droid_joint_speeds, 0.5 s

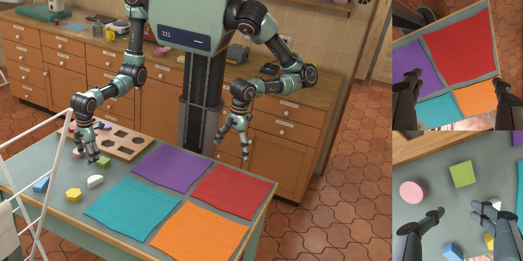R joints 7 -3 88 -3 -94 -75, 450 -224 886, 0 0 -100, 26 96 0, 47, tips 0 -33 146, 12 32 146, -12 31 146. L joints -38 39 142 27 -91 -85, 245 289 1002, 11 1 -99, 42 91 6, 126, tips 0 75 145, 12 -74 147, -12 -74 147. Torso joints 890. Base. Camera 1436 649 1811, -79 -34 -52, -44 89 9

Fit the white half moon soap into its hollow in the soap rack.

[-0.05, 0.05, 0.07, 0.07, -0.01, 0.00, 0.62, 0.000, 0.000, 0.000, 0.000, 0.000, 0.000, 0.000, 0.000, 0.000, -0.03, -0.14, 0.07, -0.13, -0.08, -0.07, 0.00, 0.000, 0.000, 0.000, 0.000, 0.000, 0.000, 0.000, 0.000, 0.000, 0.000, 0.103, 0.136, 0.000]
